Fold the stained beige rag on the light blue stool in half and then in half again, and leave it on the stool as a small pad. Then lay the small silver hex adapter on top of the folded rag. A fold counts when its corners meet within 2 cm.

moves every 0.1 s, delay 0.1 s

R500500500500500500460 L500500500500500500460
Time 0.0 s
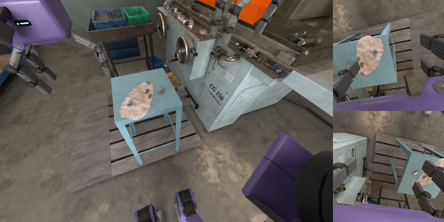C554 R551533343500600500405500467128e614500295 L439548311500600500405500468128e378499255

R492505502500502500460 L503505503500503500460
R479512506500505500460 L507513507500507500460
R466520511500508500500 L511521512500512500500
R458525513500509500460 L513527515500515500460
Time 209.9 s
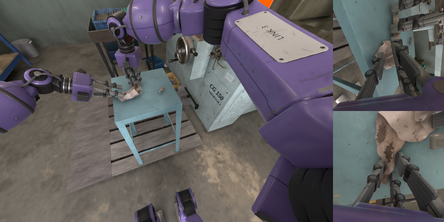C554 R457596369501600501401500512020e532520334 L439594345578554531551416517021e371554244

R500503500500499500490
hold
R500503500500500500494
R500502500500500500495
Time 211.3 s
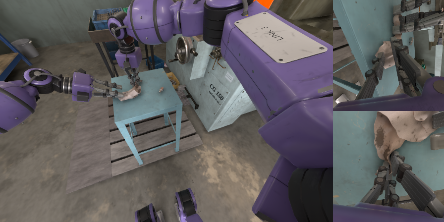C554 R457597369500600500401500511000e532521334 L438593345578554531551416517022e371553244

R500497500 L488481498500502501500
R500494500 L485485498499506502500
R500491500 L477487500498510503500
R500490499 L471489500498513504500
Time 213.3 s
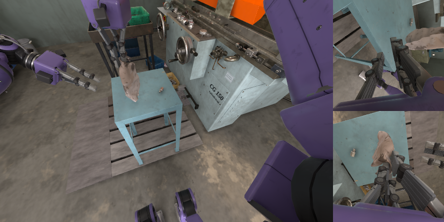C554 R457550345489599505401488511000e547496329 L416581344578562503562422502022e376545258

R503482483500500502500
R502484485500500502500
R501491492
hold
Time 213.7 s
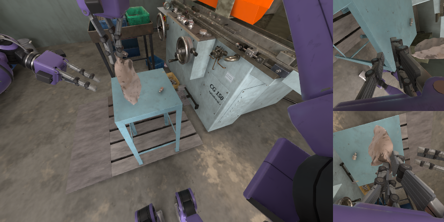C554 R458543339486599506402485511000e551492328 L416581344578562503562422502022e376545259

hold
hold
R500500499
hold
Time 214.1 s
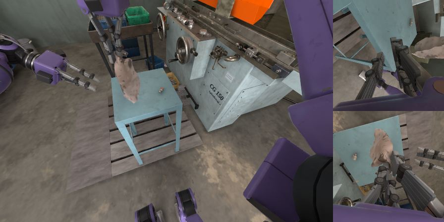C554 R458543339486599505402485511000e551492328 L416581344578562503562422502022e376545258

hold
hold
hold
hold
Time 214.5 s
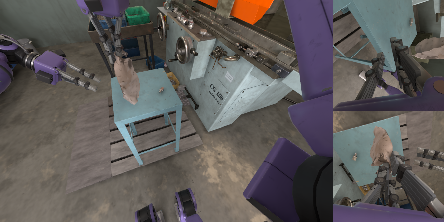C554 R458543339486599505402485511000e551492328 L416581344578562503562422502022e376545258

hold
hold
hold
hold
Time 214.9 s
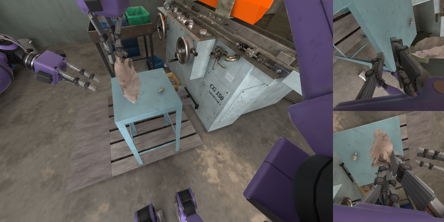C554 R458543339486599505402485511000e551492328 L416581344578562503562422502022e376545258

hold
hold
hold
hold
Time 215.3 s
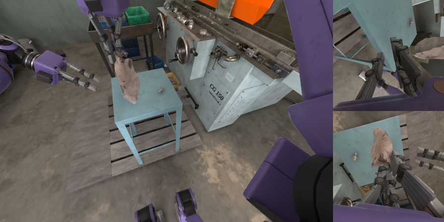C554 R458543339486599505402485511000e550492328 L416581344578562503562422502022e376545258

hold
hold
hold
hold
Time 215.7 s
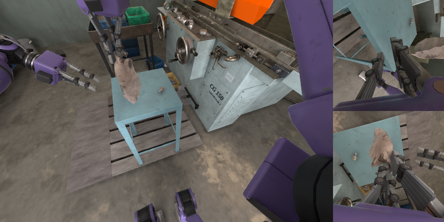C554 R458543339486599505402485511000e550492328 L416581344578562503562422502022e376545258

hold
hold
hold
hold
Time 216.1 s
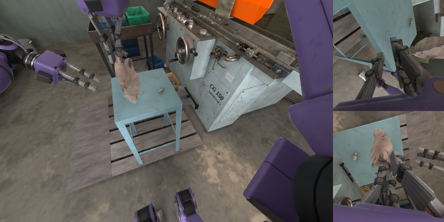C554 R458543339486599505402485511000e550492328 L416581344578562503562422502022e376545258

hold
hold
hold
hold
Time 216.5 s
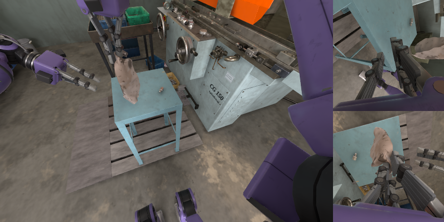C554 R458543339486599505402485511000e550492328 L416581344578562503562422502022e376545258

hold
hold
hold
hold
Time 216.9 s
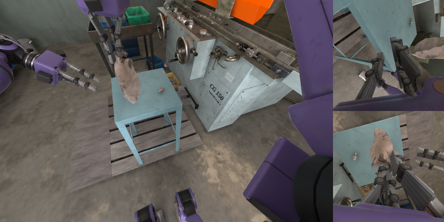C554 R458543339486599505402485511000e550492328 L416581344578562503562422502022e376545258

hold
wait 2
R496512498
R492523495501500499500
R491530497
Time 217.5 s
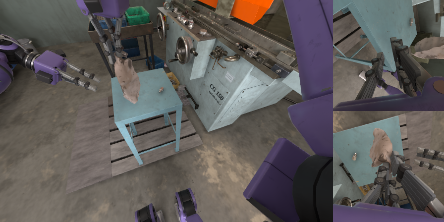C554 R457547339486599505402486511000e549494329 L416581344578562503562422502022e376545259

R493530501500500499500
R497529507500501498500e492510504
R500527513499501498500e496509503
R502524517499501499500
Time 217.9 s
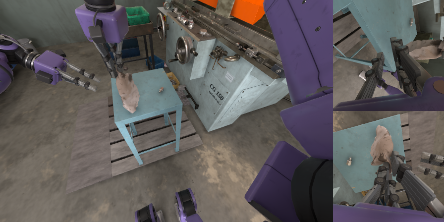C554 R455559340489599506401488512000e546499330 L416581344578562503562422502022e376545258

R504523519499502499500
R505521521499502498500
R505520521499501498500
R505519521500501498500
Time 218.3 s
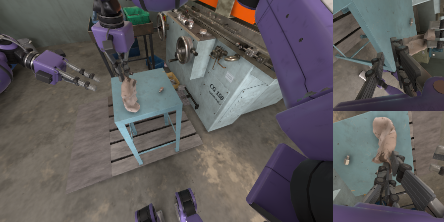C554 R456569349492600504401491514000e544504332 L416581344578562503562422502022e376545258

R505518521500501498500
R505518522499501498500
R505517522
R505516520500501498500
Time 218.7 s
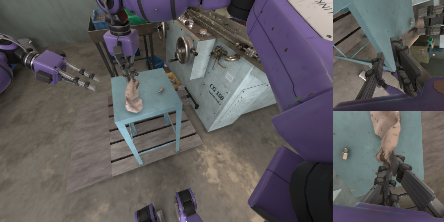C554 R459578359495600502401494516000e543509333 L416581344578562503562422502022e376545258

R504513517
R502508510500500499500
hold
hold
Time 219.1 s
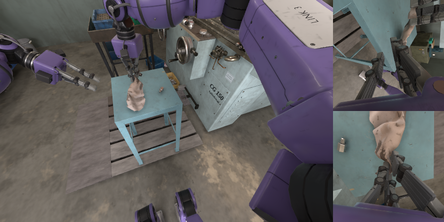C554 R460582364497600502401496516000e541512334 L416581344578562503562422502022e376545258

hold
hold
hold
R501502506499499500500 L502500498504504502538
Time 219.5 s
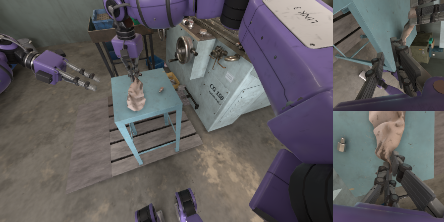C554 R460582364497600502401496516000e541511334 L416581344578562503562422502022e376545258

R503504511497497500500 L504499496508507504500
R505505513496496499500 L505498495510510505500
R505505513497496499500 L505497493512512506500
R504505513498496499500 L506497493513513506500
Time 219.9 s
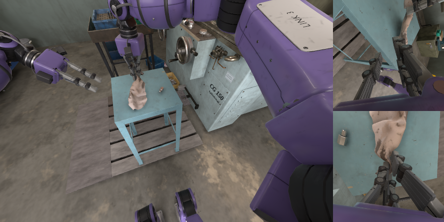C554 R462584369498600497401498512000e539514334 L418580342574568501567428481048e375544256

R505504513498496499500 L506497493512513506500
R505504513497496499500 L506497493512513507500
R505505513497496499500 L506497494512512506500
R504505513498497499500 L506497493512512506500
